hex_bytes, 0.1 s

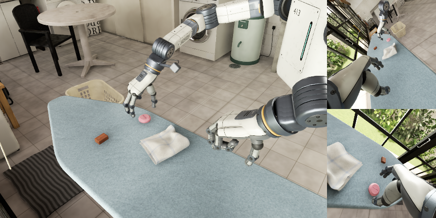R -98 504 729, -1 100 -1, -85 -1 -53, 72, tips 15 3 124, 24 91 126, 7 90 125, -10 40 66, -22 39 60. L 134 395 393, -6 100 6, 74 8 -66, 61, tips 15 -9 124, 24 -85 126, 6 -85 125, -10 -40 66, -21 -39 59. Camera 1440, -3 57 82, 100 5 0

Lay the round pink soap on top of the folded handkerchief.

7F17F38808008008003E98008008008008008008008008008008008008008008008008008008008008005BB800800800800800800800800800800800800800800800
